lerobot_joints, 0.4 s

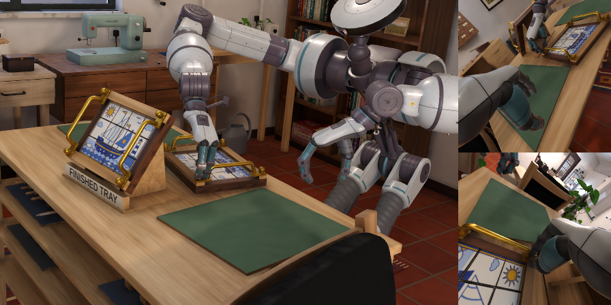R joints -33 142 62 97 107 -33 -9, 819 -55 64, 9 1 -100, 51 86 5, 5, tips 22 43 153, 29 65 154, 6 71 155. L joints 146 71 -104 118 96 -54 3, 678 257 121, 0 0 -100, -71 70 0, 66, tips 21 -15 153, 30 -101 155, 5 -101 154. Torso joints 284. Base. Camera 1997 1104 693, -70 -63 -32, -69 72 8
{"right_j1.pos": -33.2, "right_j2.pos": 141.5, "right_j3.pos": 61.7, "right_j4.pos": 97.3, "right_j5.pos": 106.7, "right_j6.pos": -33.4, "right_j7.pos": -9.1, "right_grip.pos": 4, "right_thumb_x.pos": 21.6, "right_thumb_y.pos": 43.2, "right_thumb_z.pos": 153.0, "right_index_x.pos": 29.4, "right_index_y.pos": 65.2, "right_index_z.pos": 154.0, "right_middle_x.pos": 5.6, "right_middle_y.pos": 71.0, "right_middle_z.pos": 154.6, "left_j1.pos": 145.8, "left_j2.pos": 70.5, "left_j3.pos": -104.0, "left_j4.pos": 118.0, "left_j5.pos": 96.2, "left_j6.pos": -54.1, "left_j7.pos": 3.0, "left_grip.pos": 55, "left_thumb_x.pos": 21.0, "left_thumb_y.pos": -14.8, "left_thumb_z.pos": 153.2, "left_index_x.pos": 30.2, "left_index_y.pos": -101.3, "left_index_z.pos": 154.8, "left_middle_x.pos": 5.5, "left_middle_y.pos": -100.7, "left_middle_z.pos": 154.4, "t1.pos": 284.4, "forward.pos": 0.0, "left.pos": 0.0, "turn_left.pos": 0.0}

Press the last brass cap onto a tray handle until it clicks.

{"right_j1.pos": -33.6, "right_j2.pos": 141.6, "right_j3.pos": 61.5, "right_j4.pos": 97.2, "right_j5.pos": 106.5, "right_j6.pos": -33.1, "right_j7.pos": -9.1, "right_grip.pos": 0, "right_thumb_x.pos": 23.6, "right_thumb_y.pos": 69.8, "right_thumb_z.pos": 142.5, "right_index_x.pos": 28.6, "right_index_y.pos": 51.1, "right_index_z.pos": 148.0, "right_middle_x.pos": 6.6, "right_middle_y.pos": 58.5, "right_middle_z.pos": 148.0, "left_j1.pos": 145.8, "left_j2.pos": 70.5, "left_j3.pos": -104.0, "left_j4.pos": 117.9, "left_j5.pos": 96.2, "left_j6.pos": -54.1, "left_j7.pos": 2.9, "left_grip.pos": 55, "left_thumb_x.pos": 20.9, "left_thumb_y.pos": -14.9, "left_thumb_z.pos": 153.2, "left_index_x.pos": 30.2, "left_index_y.pos": -101.5, "left_index_z.pos": 154.8, "left_middle_x.pos": 5.5, "left_middle_y.pos": -100.0, "left_middle_z.pos": 154.4, "t1.pos": 284.3, "forward.pos": -0.1, "left.pos": 0.0, "turn_left.pos": 0.0}
